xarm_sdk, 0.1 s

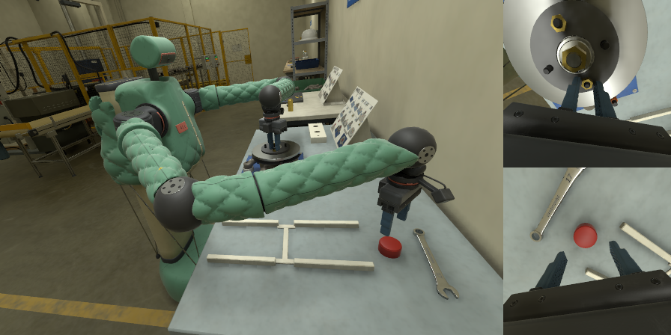R 939 -466 103, 0 0 -100, -67 -74 0, 72. L 589 -82 161, 0 0 -100, 84 -54 0, 24. Base. Camera 729 -973 535, -24 86 -45, 97 21 -12
right.set_servo_cartesian([939.4, -465.9, 102.5, 180.0, 0.1, -42.3])
right.set_gripper_position(554)
left.set_servo_cartesian([589.2, -82.1, 161.1, -180.0, -0.1, 57.4])
left.set_gripper_position(183)
base.move(0.0, 0.0, 0.0)

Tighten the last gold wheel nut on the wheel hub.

right.set_servo_cartesian([939.2, -465.9, 103.0, 179.9, 0.0, -42.3])
left.set_servo_cartesian([588.6, -82.5, 157.1, -179.8, -0.1, 57.4])
